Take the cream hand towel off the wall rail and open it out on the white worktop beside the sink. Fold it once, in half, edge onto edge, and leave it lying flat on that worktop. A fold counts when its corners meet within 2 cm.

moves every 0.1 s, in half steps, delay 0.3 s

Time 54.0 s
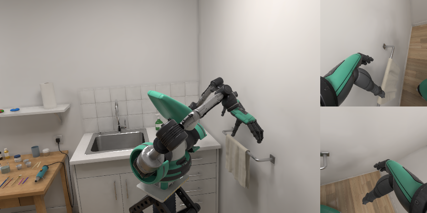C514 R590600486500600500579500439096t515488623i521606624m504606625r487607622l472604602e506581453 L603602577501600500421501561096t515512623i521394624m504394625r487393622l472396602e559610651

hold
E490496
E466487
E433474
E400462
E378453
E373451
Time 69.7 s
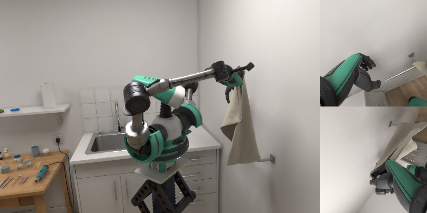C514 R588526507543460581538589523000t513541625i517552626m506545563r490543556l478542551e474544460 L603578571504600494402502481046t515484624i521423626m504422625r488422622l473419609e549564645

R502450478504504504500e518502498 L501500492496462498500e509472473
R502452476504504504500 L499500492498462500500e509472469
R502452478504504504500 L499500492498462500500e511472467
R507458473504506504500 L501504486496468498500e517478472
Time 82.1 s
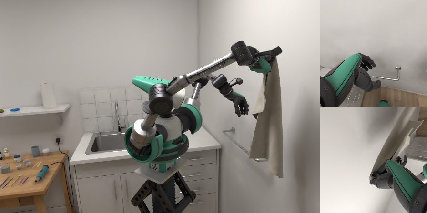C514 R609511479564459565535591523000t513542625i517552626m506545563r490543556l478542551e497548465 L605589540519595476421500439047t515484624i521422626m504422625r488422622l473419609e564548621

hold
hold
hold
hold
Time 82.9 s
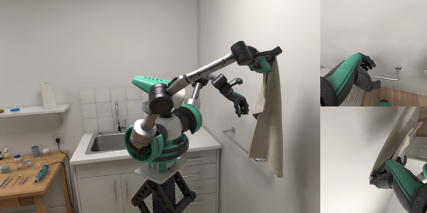C514 R609511479564459565535591523000t513542625i517552626m506545563r490543556l478542551e497548465 L605589540519595476421500439047t515484624i521422626m504422625r488422622l473419609e564548621

R504498500504506502500 L503510486498506496500t500505500i500495500m500495500r500495500l500495500e518508498
R504498500507512505500 L503520474493510495500e532512495
R506498501511516507500 L506528463491512495500e531512491
R508498501513518507500 L508532457489514493500m500499500e533512489
R510498501513518507500 L506534455489516493500e537516488
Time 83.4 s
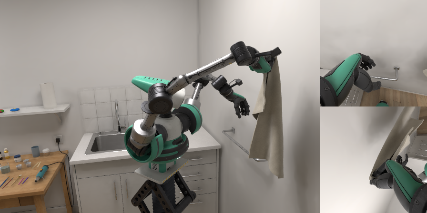C514 R609511478566458562535591524000t513542625i517552626m506545563r490543556l478542551e496547465 L605591538520594474419501441054t515487624i521419626m504419625r488418622l472416609e566549621

R508496501513520507500 L505532453489516493500e531512487
R510500501515520509500 L508534455489516493500
R508498501515520507500i509458472 L508532455487516491500
R508496503513518507500e489490515 L508532455487516491500
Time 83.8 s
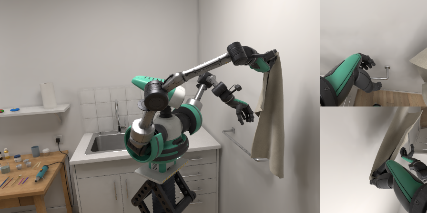C514 R612511478575457549534590528000t513542625i517552626m506545563r490543556l478542551e492545467 L607597528521591465413501450056t515489624i521418626m504417625r488417622l472414609e573551619

R510498503513518509500e493492511 L508532455489516491500e528510481
R510496503513520507500 L508534455489516493500e536518480
R512498501513520507500 L508532457489514493500e532518481
R510498501513518507500 L508530459489514493500e530518481
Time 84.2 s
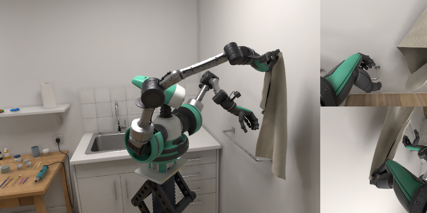C514 R614511478583457534533589532000t512542625i517552626m506545563r490543556l478542551e490542470 L608604518521587455408502460057t515489624i521418626m504417625r488417622l472414609e577552615

R506496501511512505500 L505522467491512495500e529518485
R502496502506508503500 L502516480494508497500e523516492
hold
L498502498
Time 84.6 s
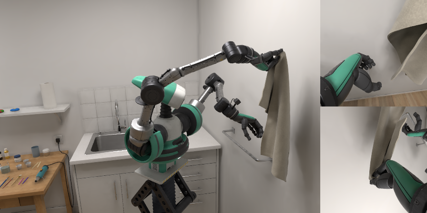C514 R616510477589458518533587536000t512542625i517552626m506545563r490543556l478542551e489540475 L610611509520582447405504470057t515489624i521418626m504417625r488417622l472414609e584556610

hold
R500500500
hold
hold
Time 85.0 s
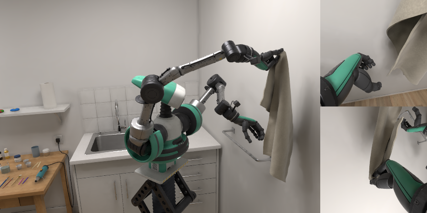C514 R617510477590459515533587537000t512542625i517552626m506545563r490543556l478542551e489539477 L610613507520581445404504472057t515489624i521418626m504417625r488417622l472414609e587558609

hold
hold
hold
hold
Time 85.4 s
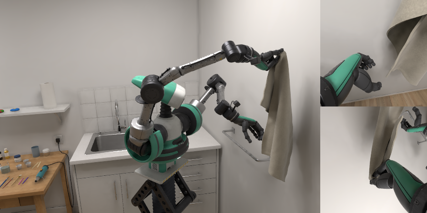C514 R617510477590459516533587537000t512542625i517552626m506545563r490543556l478542551e489539476 L610613507520581445404504472057t515489624i521418626m504417625r488417622l472414609e587558609

hold
hold
hold
hold
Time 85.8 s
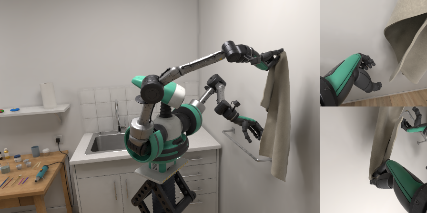C514 R617510477590459516533587537000t512542625i517552626m506545563r490543556l478542551e489539476 L610612507520581445404504472057t515489624i521418626m504417625r488417622l472414609e587558609

hold
hold
hold
hold
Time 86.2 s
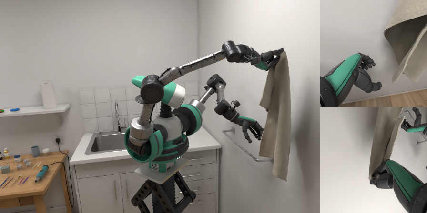C514 R617510477590459516533587537000t512542625i517552626m506545563r490543556l478542551e489539476 L610612507520581445404504472057t515489624i521418626m504417625r488417622l472414609e587558609

hold
hold
hold
hold
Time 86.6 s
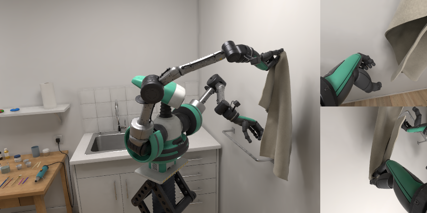C514 R617510477590459516533587537000t512542625i517552626m506545563r490543556l478542551e489539476 L610612507520581445404504472057t515489624i521418626m504417625r488417622l472414609e587558609

hold
hold
hold
hold
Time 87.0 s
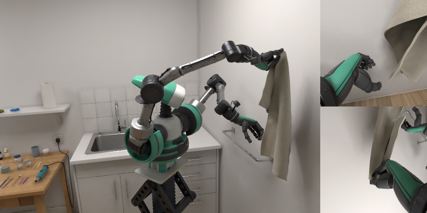C514 R617510477590459516533587537000t512542625i517552626m506545563r490543556l478542551e489539476 L610612507520581445404504472057t515489624i521418626m504417625r488417622l472414609e587558609

hold
hold
hold
hold
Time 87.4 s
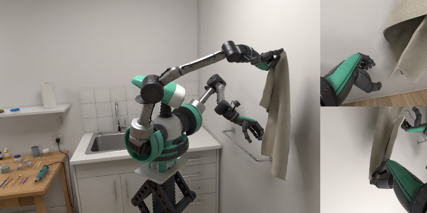C514 R617510477590459516533587537000t512542625i517552626m506545563r490543556l478542551e489539476 L610612507520581445404504472057t515489624i521418626m504417625r488417622l472414609e587558609

hold
hold
hold
hold
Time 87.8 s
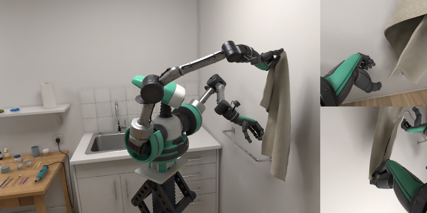C514 R617510477590459516533587537000t512542625i517552626m506545563r490543556l478542551e489539476 L610612507520581445404504472057t515489624i521418626m504417625r488417622l472414609e587558609

hold
hold
hold
hold
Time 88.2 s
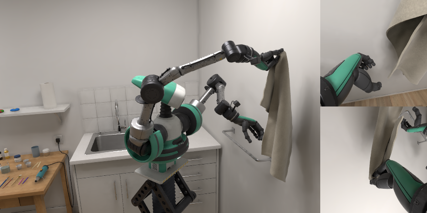C514 R617510477590459516533587537000t512542625i517552626m506545563r490543556l478542551e489539476 L610612507520581445404504472057t515489624i521418626m504417625r488417622l472414609e587558609

hold
hold
L499506488496496496500t500496500i500504500m500504500r500504500l500503500e510504483
L497512474489492495500t500494500i500505500m500505500r500505500l500504500e523508464
L496520462485488493500i500505500m500505500r500505500l500504500e527508445
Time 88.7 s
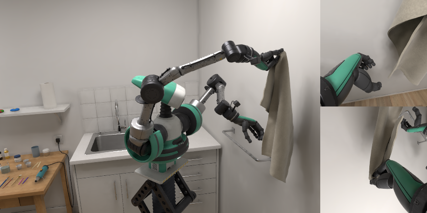C514 R617510477590459516533587537000t512542625i517552626m506545563r490543556l478542551e489539476 L610612507520581445404504472057t515489624i521418626m504417625r488417622l472414609e587558609

L498520458485486493500t500495500m500501500r500506500l500506500e526508435
L500520458489490495500t501482497i500509498m500505499r500506500l500507500e526516441
L504514461t500497500i500505500m500505500r500504500l500502500e526524453
L509514467t500498501i500504500r500504500l500504500e527528463
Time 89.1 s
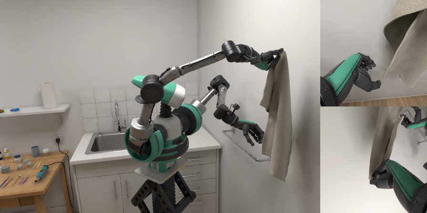C514 R617510478590459516533587537000t512542625i517552626m506545563r490543556l478542551e489539477 L610615501527576441406506465046t515484624i521423626m504422625r488422622l473419609e590559602

L511512469498500500500i500502501m500504501e525528467
L509508473t501489498i500506499m500503499e520524474
L506508479t500499500i500501500m500502500e512518481
L503504488t499502500l500501500e505510489
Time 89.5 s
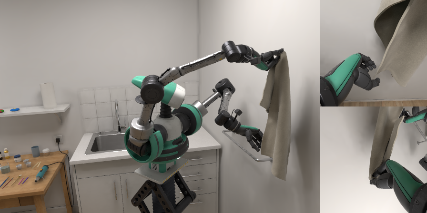C514 R617510477590459516533587537000t512542625i517552626m506545563r490543556l478542551e489540477 L610618494529574439408505462034t515476624i521428625m504427625r488427622l472424609e596563592

hold
hold
Lt500498500i500502500m500503500r500503500l500502500
Lt500496500i500505500m500505500r500505500l500505500
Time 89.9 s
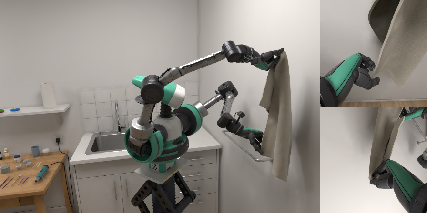C514 R617510477590459516533587537000t512542625i517552626m506545563r490543556l478542551e489540477 L612620489529573439408505462028t515474624i521431625m504430625r488429622l472427609e599567587

Lm500505500r500505500
Lt500496500i500505500m500505500r500505500l500505500
Lt500497500i500505500m500505500r500505500l500506500
Lt500497500i500505500m500505500r500505500l500506500
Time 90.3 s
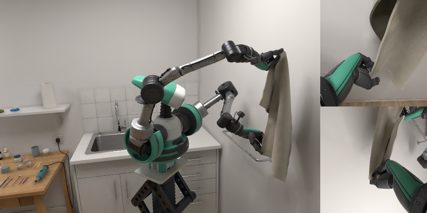C514 R617510478590459516533587537000t512542625i517552626m506545563r490543556l478542551e489540477 L612620489529573439408505462025t515473624i521434625m504433625r488433622l472431609e599567587

Lt500497500i500505500m500505500r500505500l500506500
Lt500496500i500505500m500505500r500505500l500506500
Lt500496500i500505500m500506500r500505500l500506500
Lt500496500i500505500m500506500r500505500l500506500
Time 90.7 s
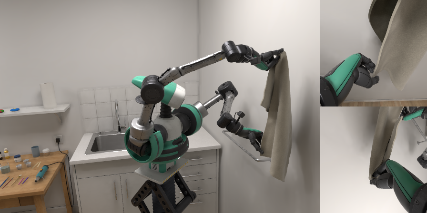C514 R617510477590459516533587537000t512542625i517552626m506545563r490543556l478542551e489540477 L612620489529573439408505462015t515469624i521440625m504439626r488439622l472438610e599567587

Lt500496500i500506500m500506500r500505500l500506500
Lt500496500i500506499m500506499r500506500l500506500
Ri509458472 Lt500495500i500506498m500506499r500506500
Lt500494500i500506499r500505500
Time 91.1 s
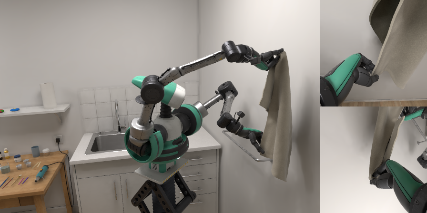C514 R617510477590459516533587537000t512542625i517552626m506545563r490543556l478542551e489540477 L612620489529573439408505462005t515465624i521445626m504446626r488445622l472445610e599567587

Lt500491497m500503498
Lt502474489i498514494m501507496
Lt505461479i497523489m501512493
Lt506457476i497525488m501513493
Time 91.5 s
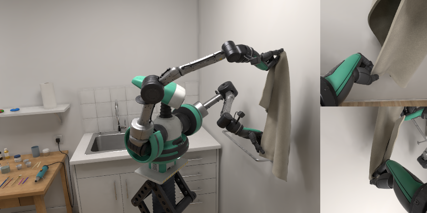C514 R617510477590459516533587537000t512542625i517552626m506545563r490543556l478542551e489540477 L612620489529573439408505462000t515464625i522448626m504450626r488452622l472450610e599567587

hold
hold
hold
Lt506457475i497525487m501513493
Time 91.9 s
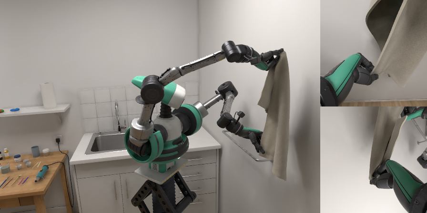C514 R617510477590459516533587537000t512542625i517552626m506545563r490543556l478542551e489540477 L612620489529573439408505462000t515463625i521449626m505451625r488453622l472450610e599567587

hold
hold
hold
hold
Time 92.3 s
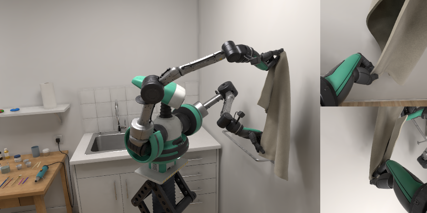C514 R617510477590459516533587537000t512542625i517552626m506545563r490543556l478542551e489540477 L612620489529573439408505462000t515462625i521449626m504452626r488453622l472450610e599567587

hold
hold
hold
hold
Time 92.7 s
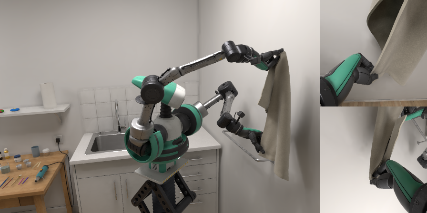C514 R617510477590459516533587537000t512542625i517552626m506545563r490543556l478542551e489540477 L612620489529573439408505462000t515462625i521449626m504452626r488453622l472450610e599567587

hold
hold
hold
hold
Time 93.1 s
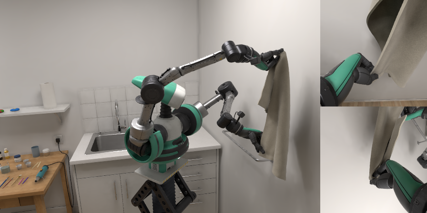C514 R617510477590459516533587537000t512542625i517552626m506545563r490543556l478542551e489540477 L612620489529573439408505462000t515462625i521449626m504452626r488453622l472450610e599567587

hold
hold
hold
hold
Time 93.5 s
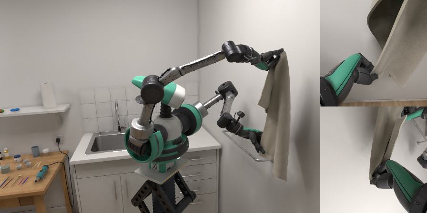C514 R617510477590459516533587537000t512542625i517552626m506545563r490543556l478542551e489540477 L612620489529573439408505462000t515462625i521449626m504452626r488453622l472450610e599567587

hold
E507501
E530504
E564509
E598514
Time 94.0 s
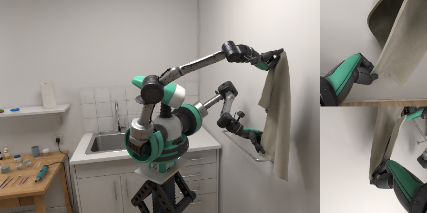C514 R617510477590459516533587537000t512542625i517552626m506545563r490543556l478542551e489540477 L612620489529573439408505462000t515462625i521449626m504452626r488453622l472450610e599567587

E622518
E630519
E622518
E598514
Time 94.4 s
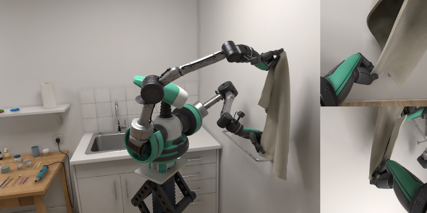C514 R617510477590459516533587537000t512542625i517552626m506545563r490543556l478542551e489540477 L612620489529573439408505462000t515462625i521449626m504452626r488453622l472450610e599567587

E563509
hold
hold
hold
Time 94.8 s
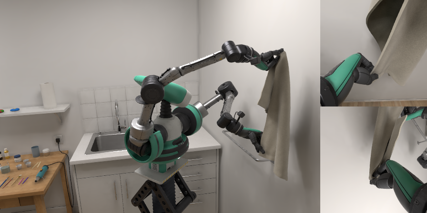C514 R617510477590459516533587537000t512542625i517552626m506545563r490543556l478542551e489540477 L612620489529573439408505462000t515462625i521449626m504452626r488453622l472450610e599567587

hold
Ri509457472
hold
hold
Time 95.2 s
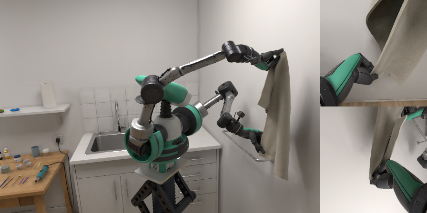C514 R617510477590459516533587537000t512542625i517552626m506545563r490543556l478542551e489540477 L612620489529573439408505462000t515462625i521449626m504452626r488453622l472450610e599567587

R499500499i509457471 L499498513503504503500
R499502499497498500500 L498494526507508507500
R496504499493496499500 L496488545512514511500
R494506500490494499500 L494484560516520515500
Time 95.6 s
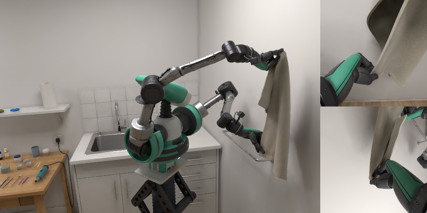C514 R617510477590459516533587537000t512542625i517552626m506545563r490543556l478542551e489540477 L612620489529573439408505462000t515462625i521449626m504452626r488453622l472450610e599567587

R493508499490494499500 L495484571519524520500i497526487
R494508497490494499500 L493482575519526520500
R491508495487492499500 L492476580518528516500
R488508495486488498500 L491470584516528515500t506456475
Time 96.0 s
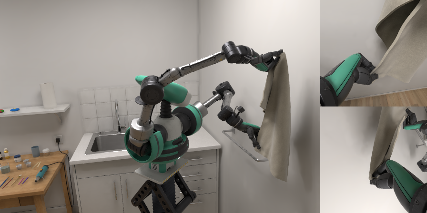C514 R616511477589459520532588534000t512542625i517552626m506545563r490543556l478542551e489540475 L611618500516581443404500473000t515462625i521449626m504452626r488453622l472450610e598569600

R487510496484486496500 L491464590513528512500
R488512495481486497500 L490460594513530509500
R487516496478486494500 L490460597512528505500
R486520498476484491500 L492460598507526501500
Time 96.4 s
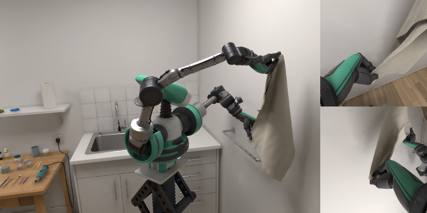C514 R614513477587460530532591528000t512542625i517552626m506545563r490543556l478542551e488541472 L609612518496588452401491492000t515463625i521450626m504453626r488453622l472450610e595578621

R487528499474482490500 L490460600504526498500
R489534500473482488500 L490460600501524496500
R487534505472482486500 L490462597500520494500
R489536509471482484500 L490464594500516492500e473570524
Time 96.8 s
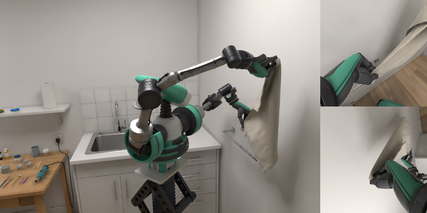C514 R611517476582462544533593518000t512542625i517552626m506545563r490543556l478542551e486543468 L607605536486590459401489509000t515462625i521450626m504453626r488453622l472450610e589594637

R489538515471484484500 L488468590500512489500e475560515
R488540519470486483500 L490472585499508486500e476552511
R487542523470486483500 L490474585499506486500
R488546527472486483500 L491476587501504484500
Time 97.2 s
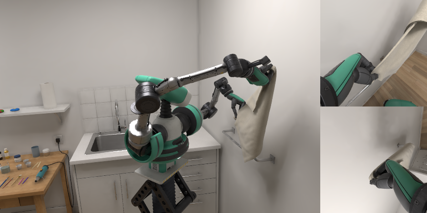C514 R608525479570466563542591502000t512542625i517552626m506545563r490543556l478542551e484545462 L605596559485590460403495525000t515462625i521450626m504453626r488453622l472450610e583611644

R489550536475484483500 L488478593503500481500
R488554546477484484500 L486482598506498481500e478532507
R485556554478484483500e490508488 L485486603510496480500e456520522
R484560562477484481500e493504493 L482492606515494481500e434512534
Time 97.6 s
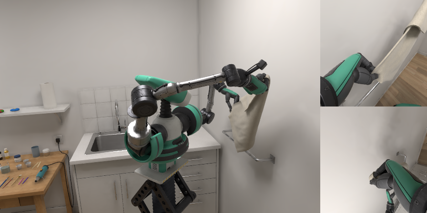C514 R605535485559473576554584489000t513542625i517552626m506545563r490543556l478542551e481547457 L603591578495591459404507528000t515462625i521450626m504453626r488453622l472450610e578622646

R485560570478482480500e498502496 L479498606520494481500e421508536
R485560573476482478500e506504497 L479504606525496482500e415508531
R488560576476484478500e511504497 L481508604528496485500e415510525
R489562577478484477500e517506496 L482512600528494487500e420512516
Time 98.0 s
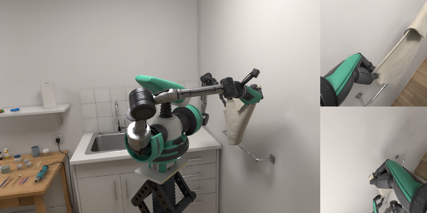C514 R602548498545480587566574483000t513542625i517552626m506545563r490543556l478542551e479549454 L600588599509594467405519526000t515462625i521449626m504453626r488453622l472450610e570627649

R488560581478482477500e524506498 L483518596528492490500e427516509
R488560584478482477500e532512494 L483524593528492493500e429518503
R487558586481482477500e539516495 L484526591527492495500e421516501
R487560586481480477500e546520494 L484526591527492495500e414514497
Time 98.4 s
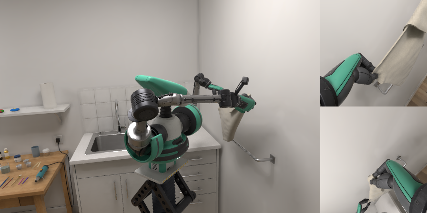C514 R599561515530489595579559482000t513542625i517552626m506545563r490543556l478542551e482550454 L597590622521597486407524527000t515461625i521449626m504453626r488453622l472450610e552630655

R488560584481480477500e555530491 L486526590524490495500e419514491
R490558585483480477500e562536492 L485526587524490495500e441520487
R490560585485480478500 L488526587521490495500e460524485
R488558587485480478500 L491524587520490493500e474524484
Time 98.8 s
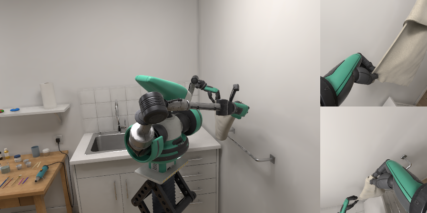C514 R596574534516500599590541486000t513542625i517552626m506545563r490543556l478542551e490553452 L593596642525596507406523525000t515461625i521450626m504453626r488453622l472450610e535633655

R487556588485478478500 L491526590520490493500
R487556591485478478500 L491526592518492492500
R486556593486478479500 L493526594517494494500
R484556594489480479500 L494526592517494494500
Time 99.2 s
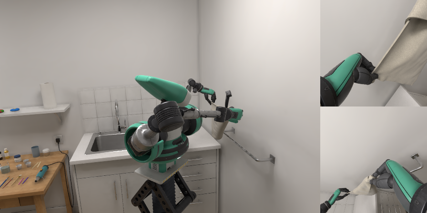C514 R593585550503509600596527494000t513542625i517552626m506545563r490543556l478542551e503562451 L591600659528594521405523522000t515461625i521450626m504453626r488453622l472450610e526638652

R484554594489480482500 L497528592515494495500
R484554594491480483500 L498528593514496497500
R483552596489482485500 L500530595513496498500
R480552596491482486500 L501530593511496497500
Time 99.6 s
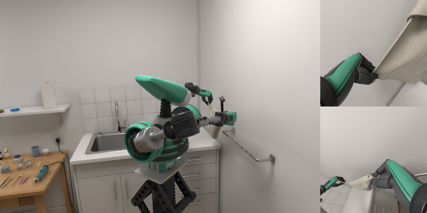C514 R589599571489521597599510509000t513542625i517552626m506545563r490543556l478542551e519573455 L590606682531588535405526520000t515461625i521450626m504453626r488453622l472450610e522642649

R479548594490484491500e550538564 L505532592513498498500e517502502
R477548593491486495500e544536567 L508534592513498501500e524500506
R476550597490488496500e539530576 L511534586513498501500
R476548592491490498500e533530576 L512534582511498500500
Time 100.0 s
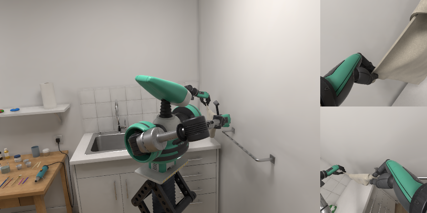C514 R586609589479529593598501521000t513542625i517552626m506545563r490543556l478542551e531581467 L590612700532585542405526519000t515461625i521450626m504453626r488453622l472450610e522643648

R483530566494494497500e519518556 L507526563508500500500
R486520542496496499500 L505516539507500501500
R492510517500498500500 L501506517
R499502504 L500498503
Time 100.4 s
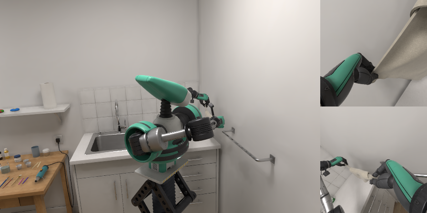C514 R581620609472536589595500531000t513542625i517552626m506545563r490543556l478542551e539587481 L592620721531581549405524520000t515461625i521450626m504453626r488453622l472450610e526642650

hold
hold
hold
hold
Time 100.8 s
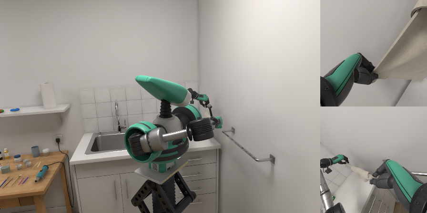C514 R579622613471537588595499532000t513542625i517552626m506545563r490543556l478542551e540589486 L592621725530580551405523521000t515461625i521450626m504453626r488453622l472450610e527641651

R499500499
hold
hold
hold
